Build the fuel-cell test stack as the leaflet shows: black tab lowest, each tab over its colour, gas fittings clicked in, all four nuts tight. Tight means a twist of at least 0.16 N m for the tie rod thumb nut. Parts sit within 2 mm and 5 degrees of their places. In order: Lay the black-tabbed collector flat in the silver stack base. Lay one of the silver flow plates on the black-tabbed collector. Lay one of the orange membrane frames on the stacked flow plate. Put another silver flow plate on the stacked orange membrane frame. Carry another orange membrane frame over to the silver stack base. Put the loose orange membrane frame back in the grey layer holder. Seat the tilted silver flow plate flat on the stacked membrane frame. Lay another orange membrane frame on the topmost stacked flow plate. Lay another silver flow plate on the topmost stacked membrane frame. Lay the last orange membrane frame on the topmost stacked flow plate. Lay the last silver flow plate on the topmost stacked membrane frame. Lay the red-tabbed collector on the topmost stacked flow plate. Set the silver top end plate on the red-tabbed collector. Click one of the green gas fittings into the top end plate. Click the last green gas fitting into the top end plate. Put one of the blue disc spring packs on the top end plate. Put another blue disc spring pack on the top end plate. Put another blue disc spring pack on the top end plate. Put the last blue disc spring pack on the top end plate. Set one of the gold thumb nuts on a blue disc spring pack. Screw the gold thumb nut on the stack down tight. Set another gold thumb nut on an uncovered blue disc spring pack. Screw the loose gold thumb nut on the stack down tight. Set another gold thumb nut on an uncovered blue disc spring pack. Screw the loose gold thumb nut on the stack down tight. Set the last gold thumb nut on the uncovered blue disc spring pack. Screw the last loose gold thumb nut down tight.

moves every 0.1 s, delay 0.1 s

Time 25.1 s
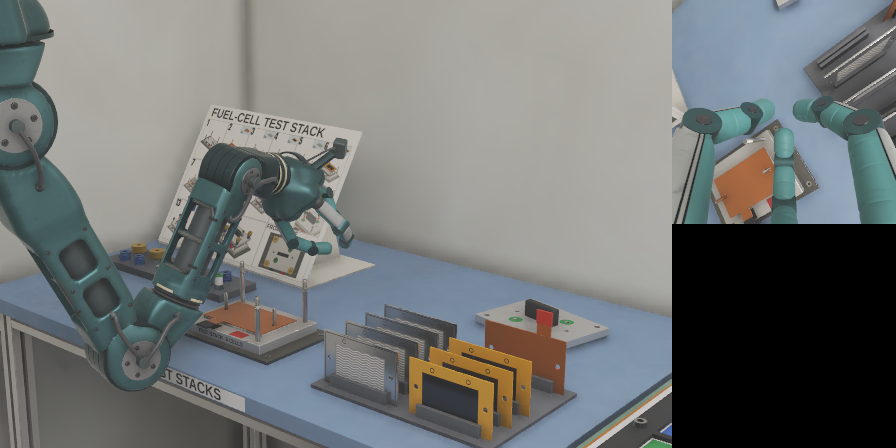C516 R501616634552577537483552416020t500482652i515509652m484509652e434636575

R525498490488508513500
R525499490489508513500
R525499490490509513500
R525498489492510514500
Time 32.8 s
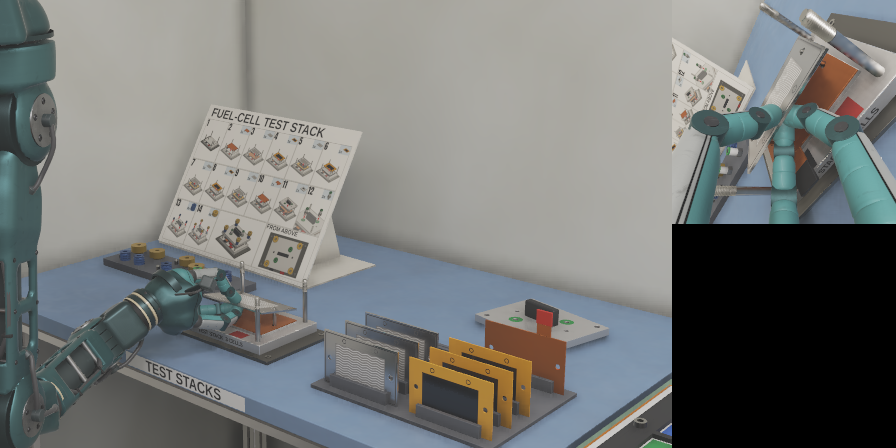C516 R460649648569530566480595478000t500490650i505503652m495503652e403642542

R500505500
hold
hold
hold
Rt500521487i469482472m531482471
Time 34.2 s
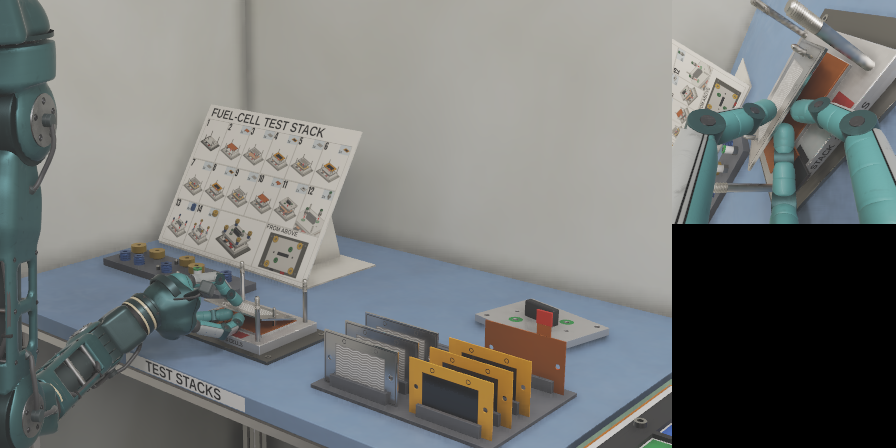C516 R459650647569531566479595477014t500484653i514508652m488507652e403642541

R495490494500499500500t500498500i502501500
R499477499500498499500m494503501
R504466501501497498500m501500500
R507459500501494496500m503498500
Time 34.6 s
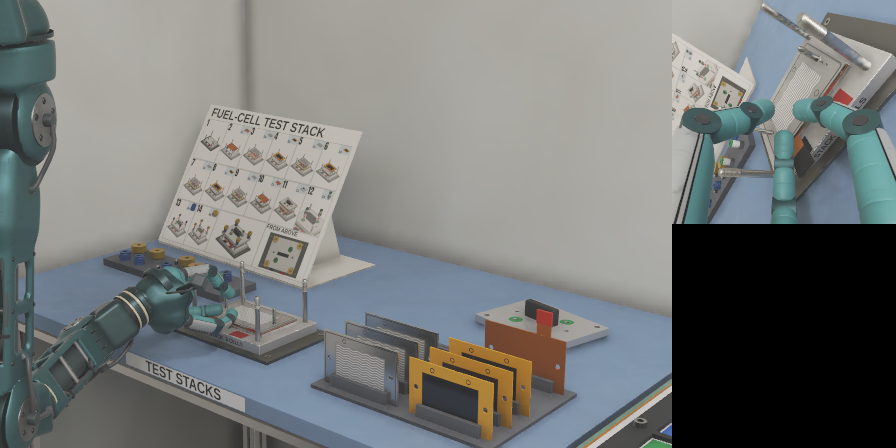C516 R457643645568530567480595477023t500481653i515509652m480511653e402641537

R515462494500494494500
R526471487497498494500
R533482481494502495500
R537491477491503496500
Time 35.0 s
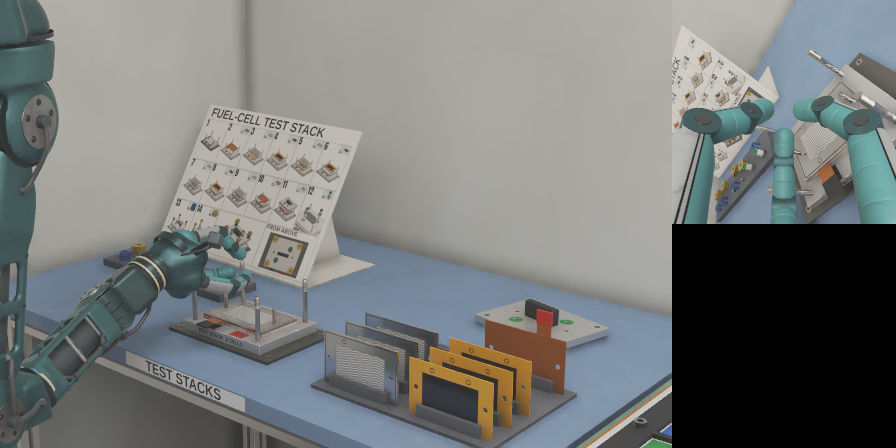C516 R464629643566527571488596475021t500481653i516509652m483510653e398641538

R540496475488503497500
R542497473485503499500
R542498473483502501500
R541500474482501502500
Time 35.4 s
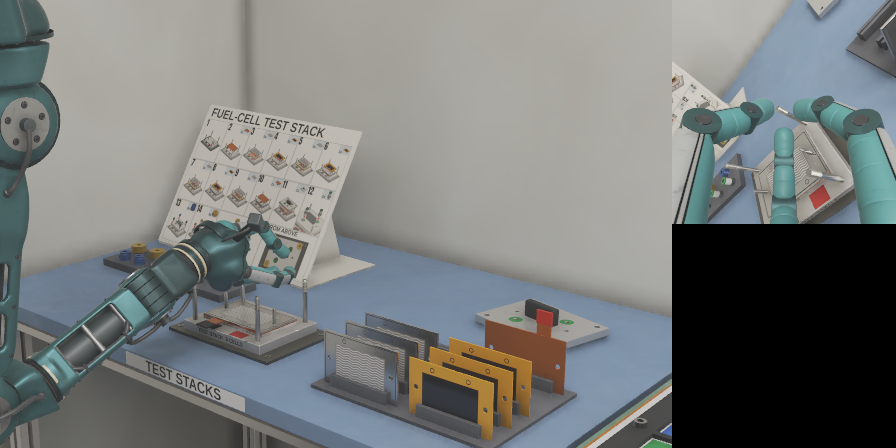C516 R482626632570535562491591459020t500481653i516509652m484509653e395642545

R537500477481500503500
R533499479481499504500
R530499481481499506500
R528499482482499507500
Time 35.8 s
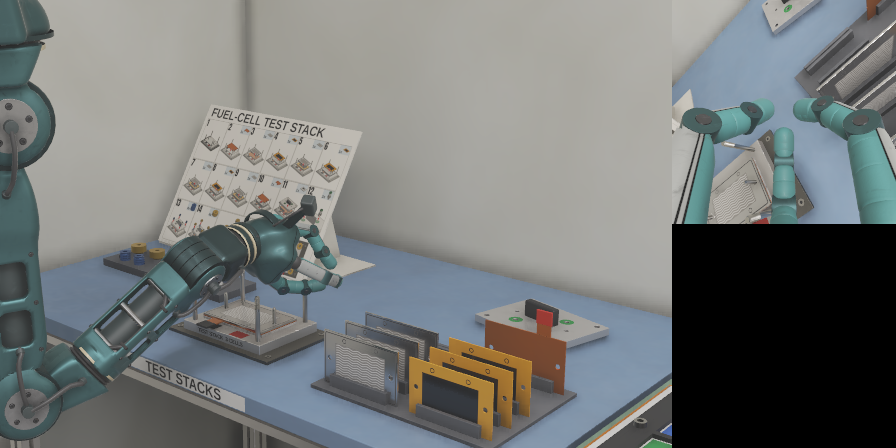C516 R501627620567556548488573433020t500481653i516509652m484509653e412643559

R528498482483500508500
R529498483483501510500
R530499483484502511500
R530498482486503513500
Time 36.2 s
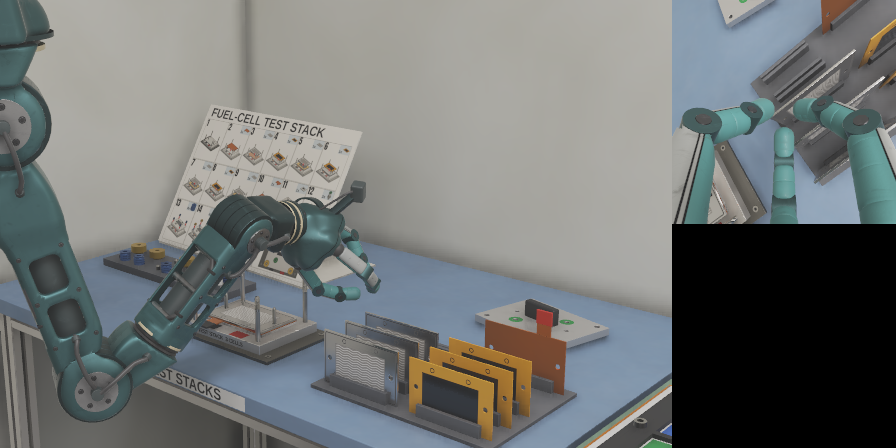C516 R513626612559574531480551416020t500481653i516509652m484509653e434638565

R530498482487504514500
R531498481489506514500
R531498481491508515500
R532498481492509515500
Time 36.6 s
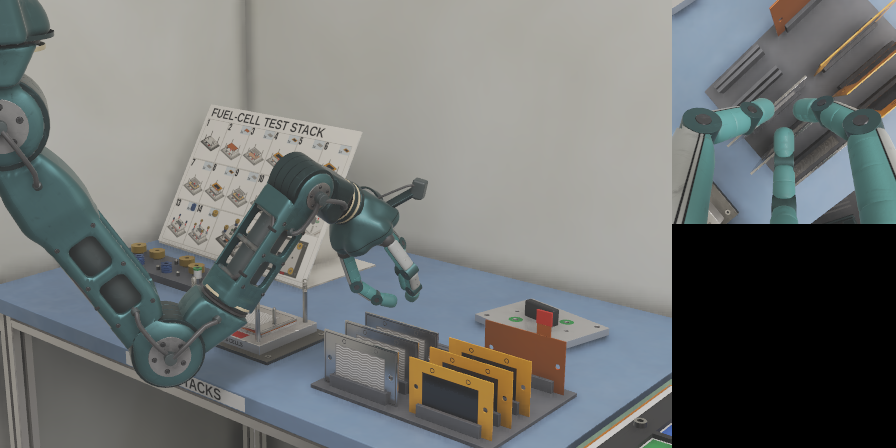C516 R525626605546588514467531411020t500481653i516509652m484509653e450630569

R533498481494509515500
R534498480496510515500
R534501478497512514500
R534507478498513513500
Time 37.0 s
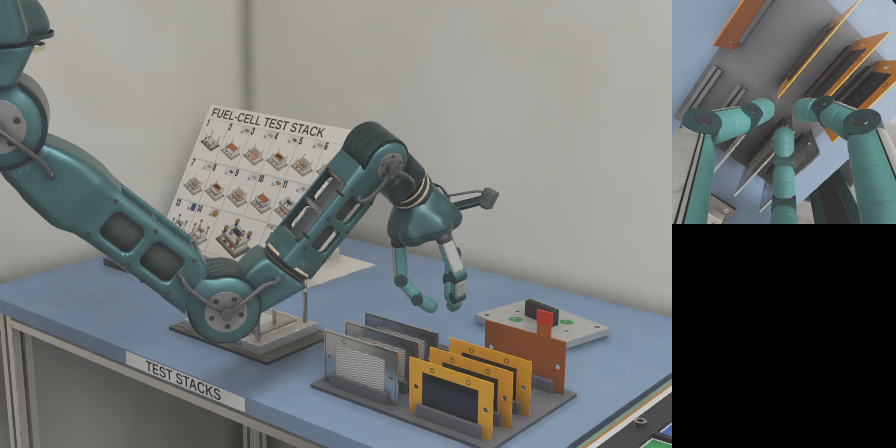C516 R540626596524597500449512415020t500481653i516509652m484509653e468615570

R529514482499510509500
R518521489500506504500
R508520495
R502510499
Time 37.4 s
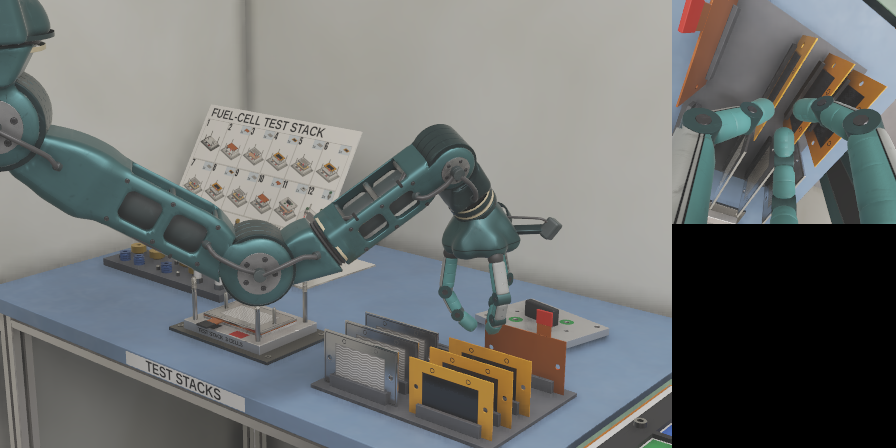C516 R551633588508600495436501423020t500481653i516509652m484509653e476605568

R499502501500500499500
hold
R500501501
R501505500t500502499i498499499m503498499
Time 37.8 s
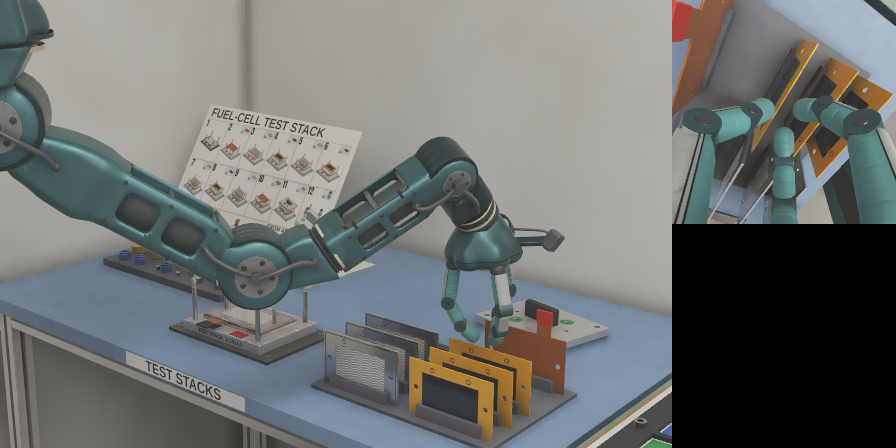C516 R552634588509599495436502423020t500481653i516509652m484509653e476606568

R500511500t500506497i493496496m508495496
R499514500t500502499i498499499m503498498
R500515501t500505498i493496497m507496496
R500511501t500508497i490494495m510494495
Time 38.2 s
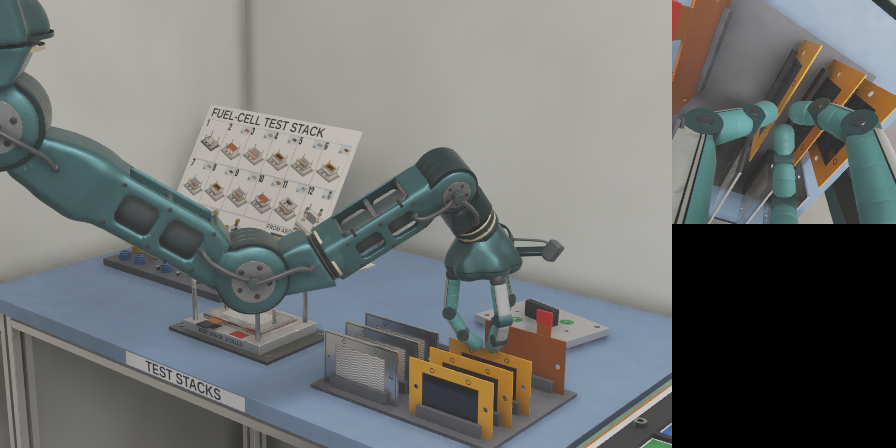C516 R552638588509599495436502423011t500485651i512507650m489506650e475607568

R500505500t500510495i488493493m512493493
R500501500t500495503i506503504m494504504
hold
Ri503501504m493504504
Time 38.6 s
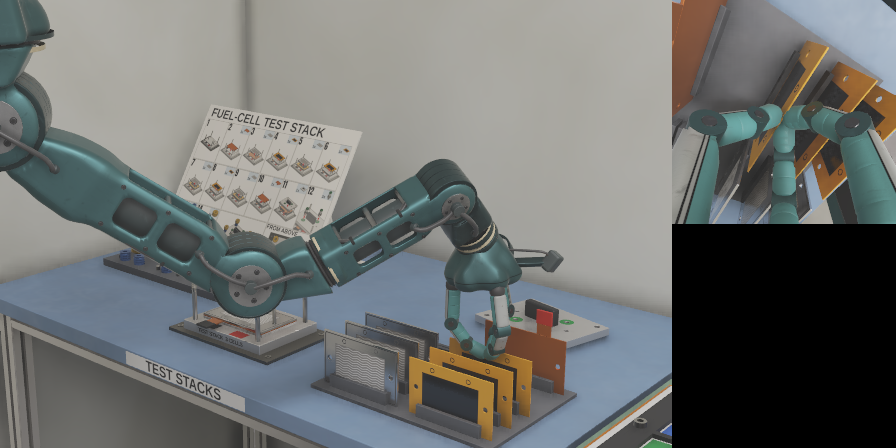C516 R552641588509599495436502423002t500489650i507504648m493504648e474608568

Rt500498501i498499502
Ri496498500
Ri495497500
Ri495497499
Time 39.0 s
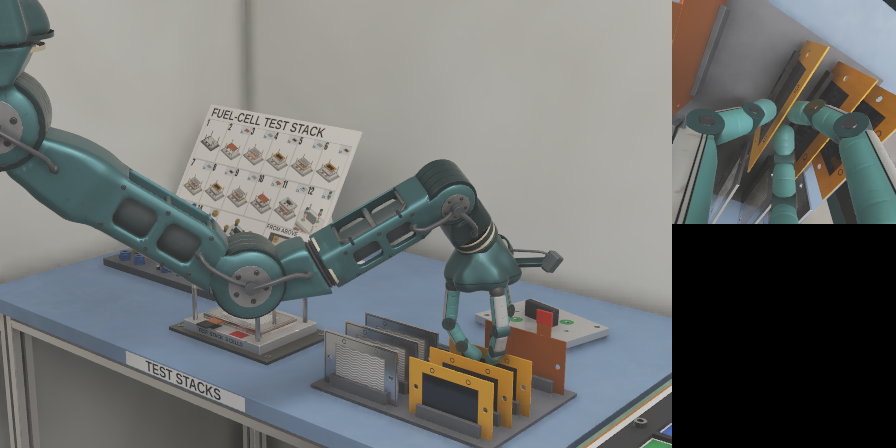C516 R552641588509599495436502423012t500483653i509505653m487508652e474608568

Ri495497500
Rt500505498i496498497m504498498
Rt500510496i491495494m511494495
Rt500505500i499499500m504498500
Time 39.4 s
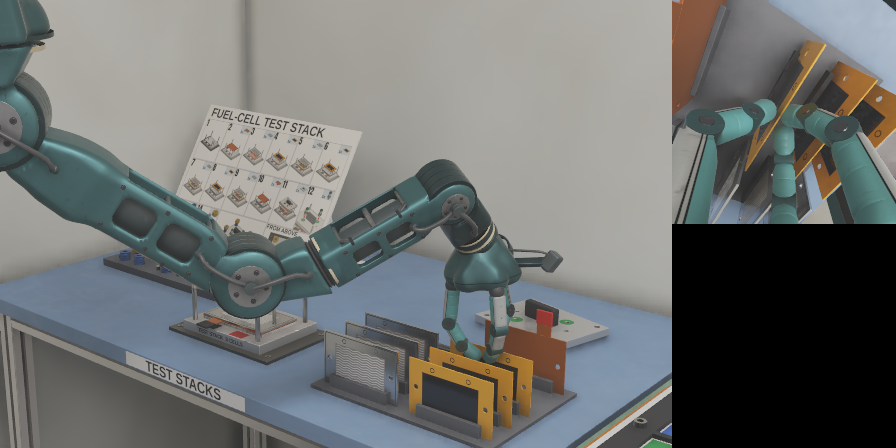C516 R552641588509599495436502423008t500484653i505503652m487508652e474608568

Rt500498501i503502502
Rm502499502
Rm504498501
Rm504497500
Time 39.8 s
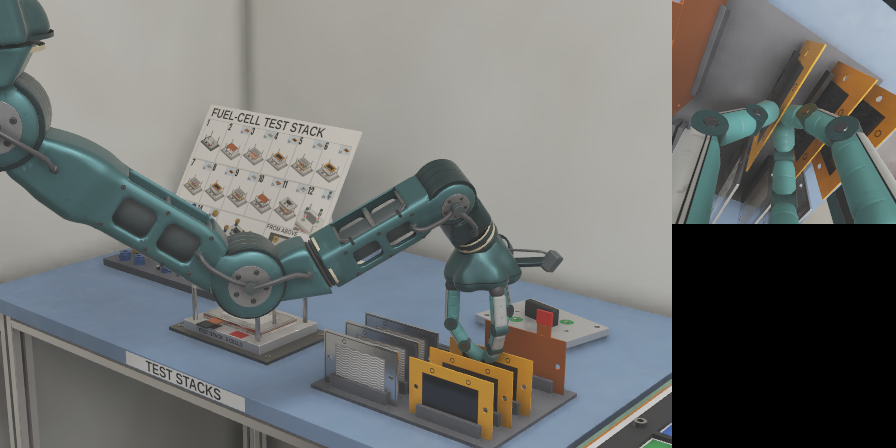C516 R552641588509599495436502423005t500485653i506503653m490506653e474608568

Rt500501500i499499499m504498499
Rt500506497i492495495m507496495
Rt500502500i497498500m504498499
Rt500504500
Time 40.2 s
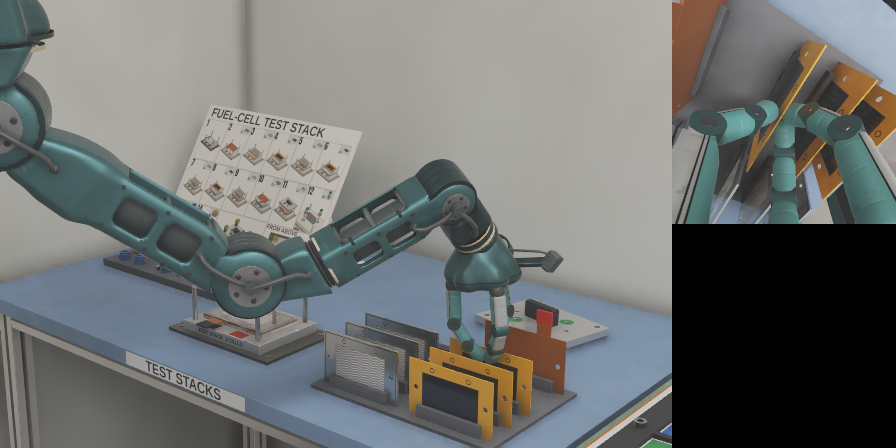C516 R552641588509599495436502423002t500487652i506503652m493504653e474608568

Rt500502499i495497497m506497497
Rt500507496i489494492m512493492
Rt500511493i483490487m518490487
R500493500
R500480500t500510495
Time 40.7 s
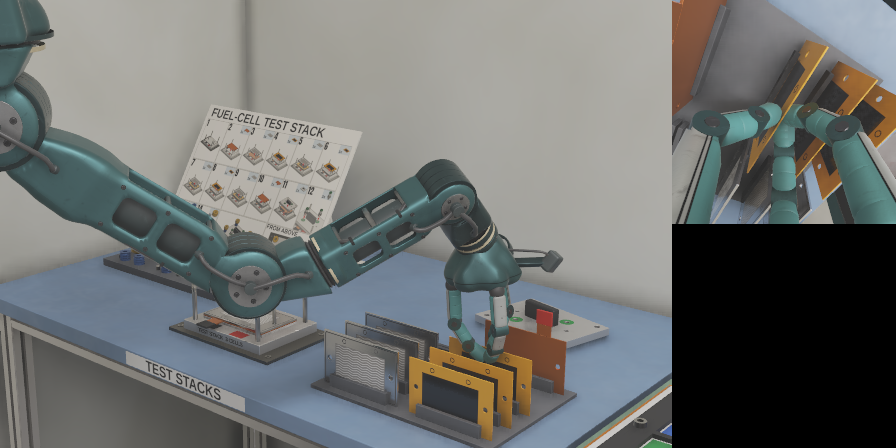C516 R552641588509599495436502423000t500489651i506503652m494503653e474608568

R499466500
R497454502
R493450506500498497500
R487452510500493492500
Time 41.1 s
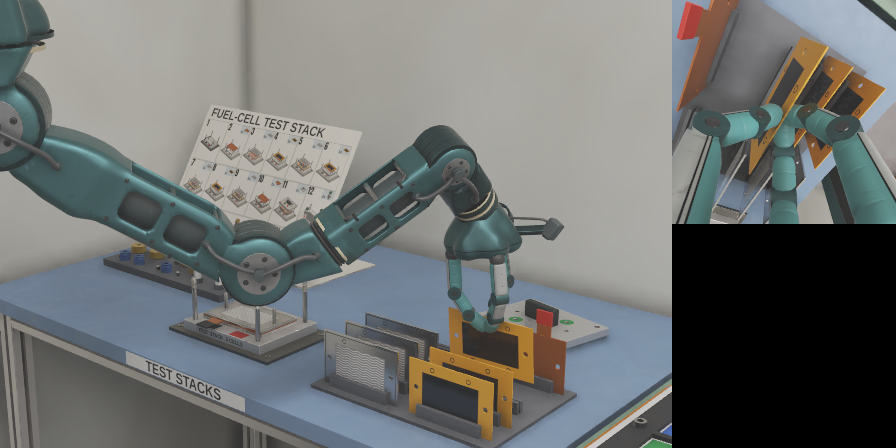C516 R551628589510599495436502423000t500490651i505503652m494503652e477603568

R479465515500490489500
R472481520500489487500
R468495523501489486500
R467502524503489486500
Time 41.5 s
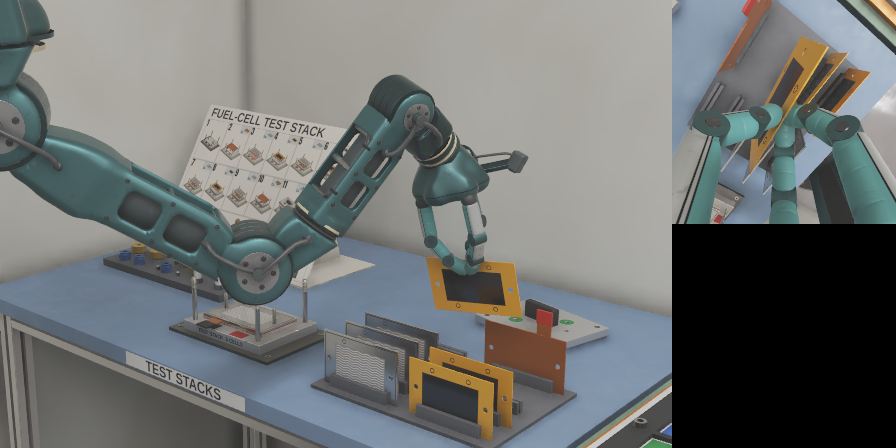C516 R543612595526596498447513416000t500490651i505503652m494503652e474607571

R468505524505490486500
R469506523507491486500
R469506521508492486500
R469506521509492486500
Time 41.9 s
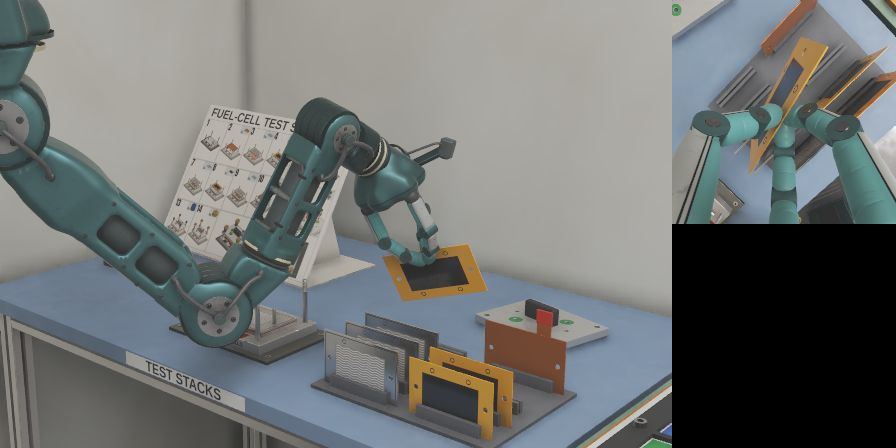C516 R527613606549586513468532411000t500490651i505503652m494503652e456625572

R470506521511493487500
R471505521513495488500
R472505521514496489500
R472505521516497490500
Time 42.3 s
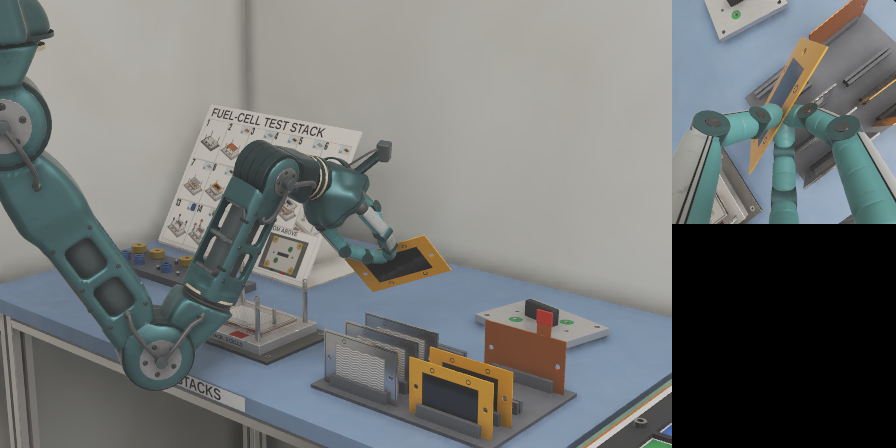C516 R516615615561573529482549415000t500490651i505503652m494503652e441635569

R473505520517498492500
R473505519517499493500
R472505520518499494500
R471505521519499495500
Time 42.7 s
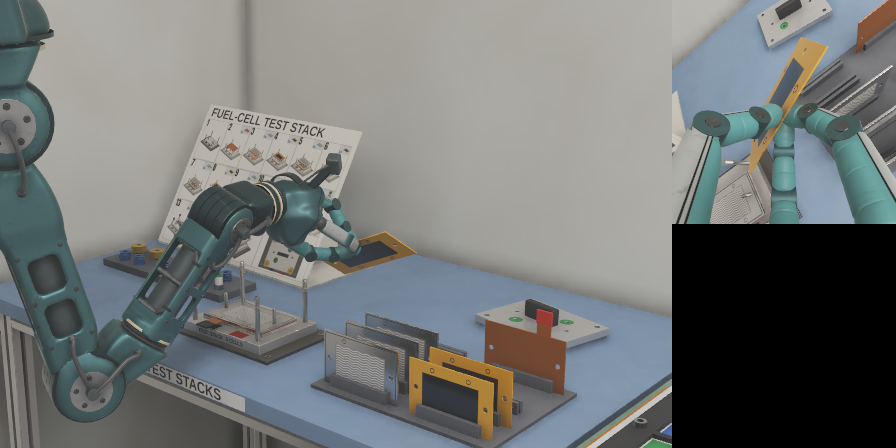C516 R504616624568556547492570429000t500490651i505503652m494503652e420642563

R471505522519500497500
R469506524519500498500
R465506527519499498500
R461506530518498499500
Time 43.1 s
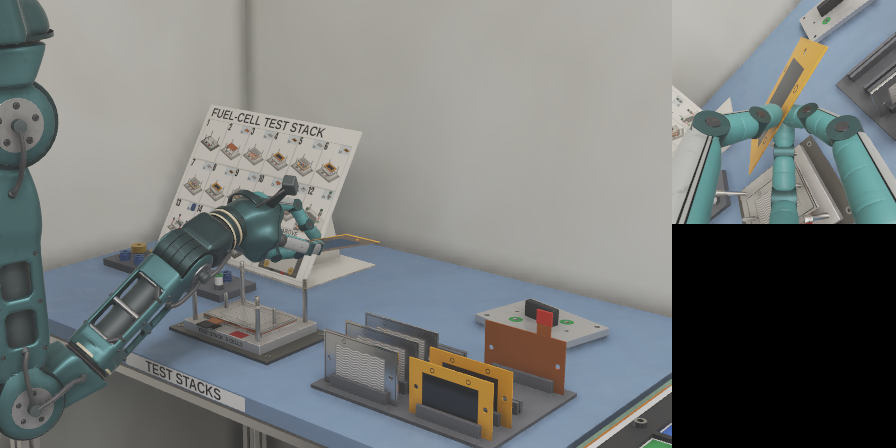C516 R490618634570537561496588452000t500490651i505503652m494503652e403643554

R460505530517497500500
R461506530515497502500
R464514525511498504500
R469525517508501505500
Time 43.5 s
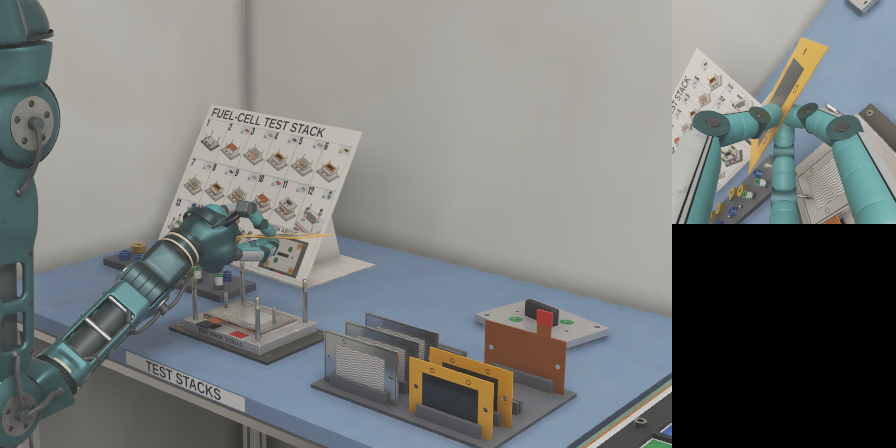C516 R472621647567521571496597476000t500490651i505503652m494503652e400643547

R476534508505503504500
R485541498502506504500
R492539493501505503500
R495530494
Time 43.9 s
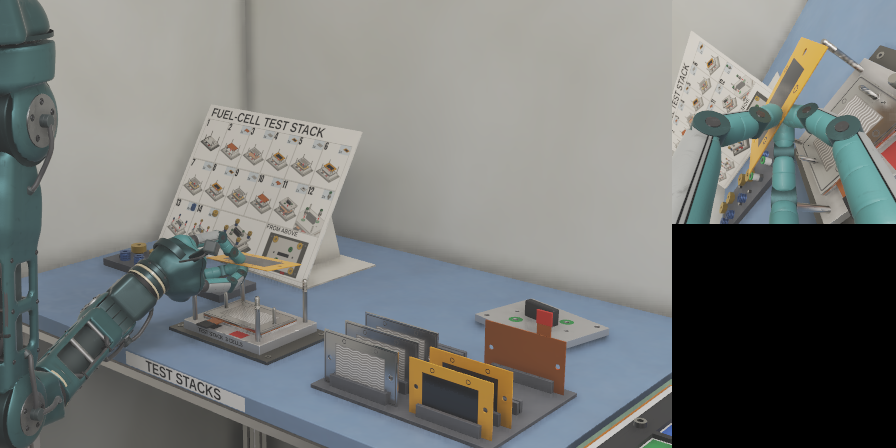C516 R461635650569520569488598484000t500490651i505503652m494503652e403643544

R497518496
R499508498
hold
hold
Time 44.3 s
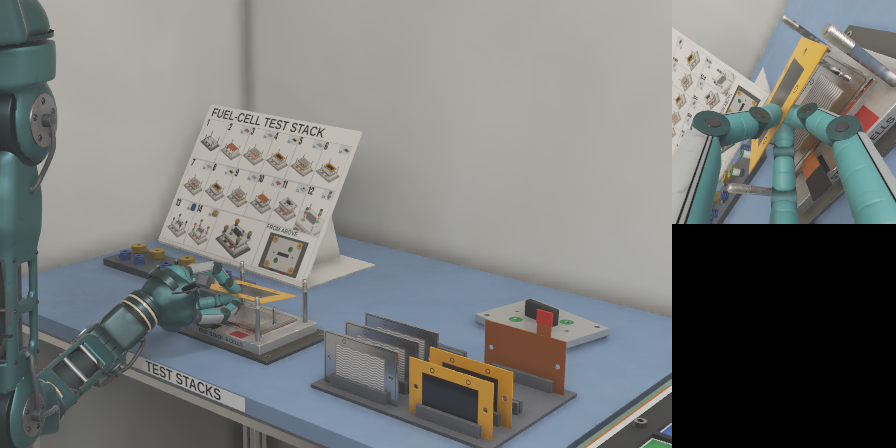C516 R460644648570520568487598484000t500490651i505503652m494503652e403642542

hold
R501503501499501503500
R501507501498501505500
R500508501498500504500
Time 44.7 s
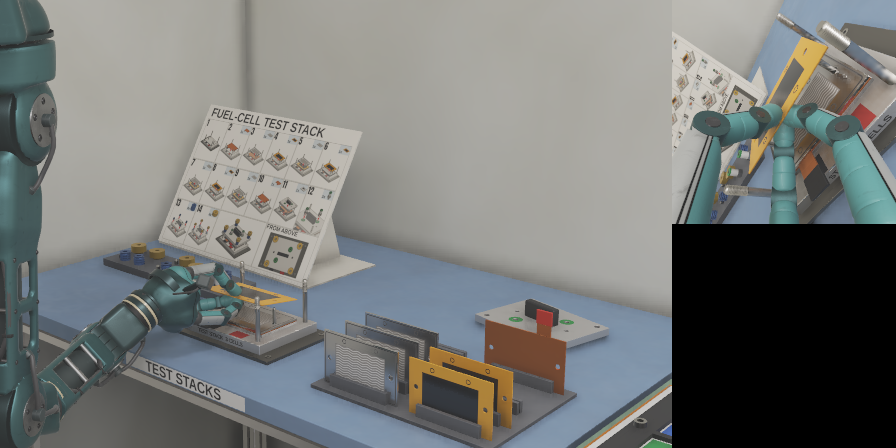C516 R460646649570523567484597483000t500490651i505503652m494503652e403642543

R500509500498500502500
R500509500
R500507500499500501500
R500505501
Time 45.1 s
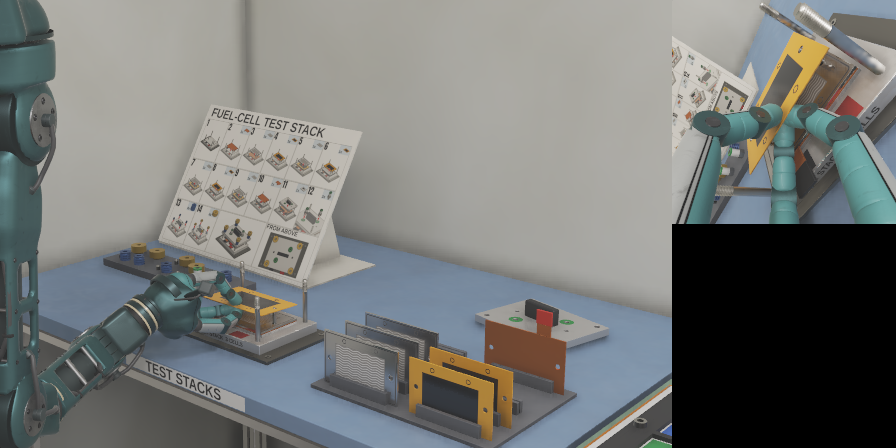C516 R460650649570527567481596481000t500490651i505503652m494503652e403642543

hold
hold
hold
Rt500505498i491495495m509495495
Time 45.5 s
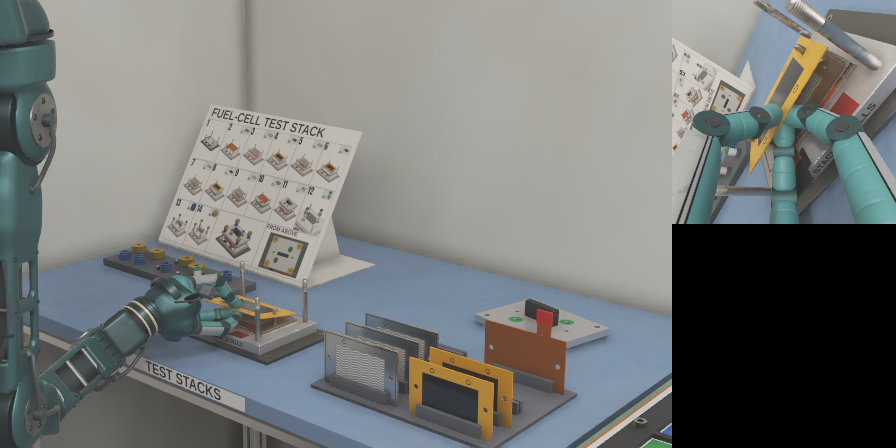C516 R460650649569527567481596480000t500490651i505503652m494503652e403642543

Rt500501500i499500500m501500500
Rt500499500i501500500m499500500
Rt500498500i501501500m499501500
Rt500498499i502501499m499501499
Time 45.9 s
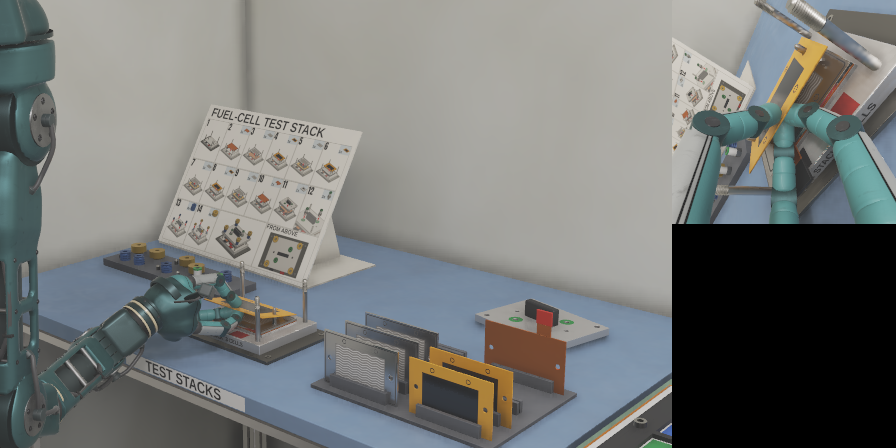C516 R460650649569527567481596481002t500488651i507504653m493504653e403642543

Rt500497499i502501499m498501499
hold
Rt500499500
R498500497t500501500
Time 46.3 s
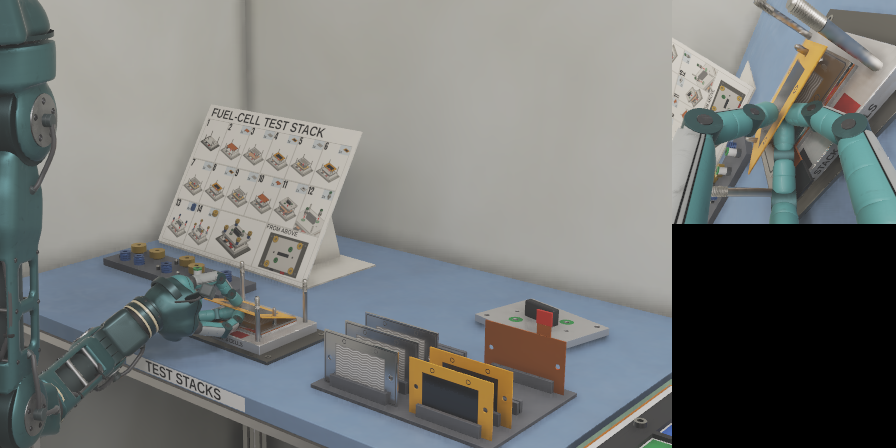C516 R460650649569527567481596481007t500485650i509505652m491505652e403642543

R495500493t500503500
R493498491t500499501i507504500m494504500
R493496492t500497501
R497488497500499500500t500496501
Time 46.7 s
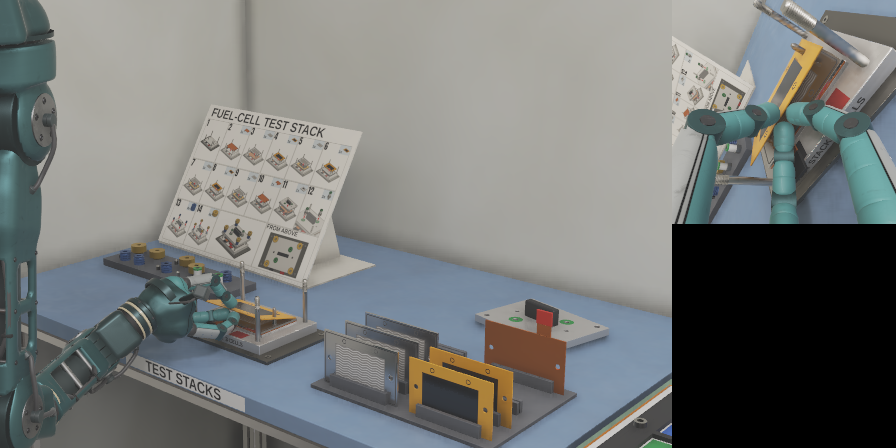C516 R458650646569527567481596480010t500486651i511507652m488507652e403642540

R504476505500498499500t500497501
R511467511499496498500t500498501i501501501
R516462514498492496500
R523464508495490495500
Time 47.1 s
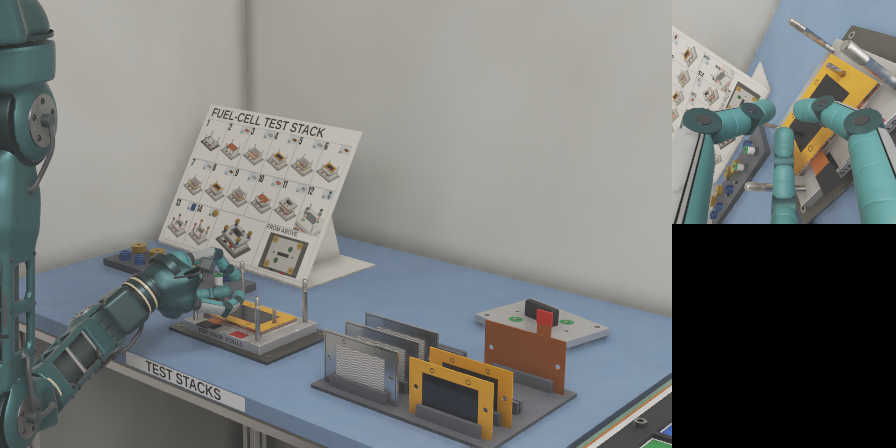C516 R461638649567527570484596479019t500483652i516509652m485509652e402642540

R531471497491492495500
R531479490489494496500
R526490486488497498500
R522496485487499500500
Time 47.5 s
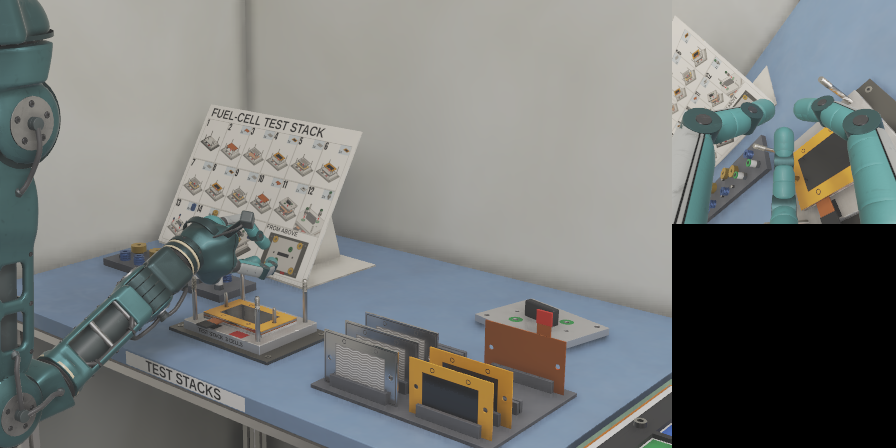C516 R473627648560532573494593464020t500482652i516509653m484509652e400643547

R521499485486499502500
R523499484484499502500
R523498484482498503500
R523498485481499505500
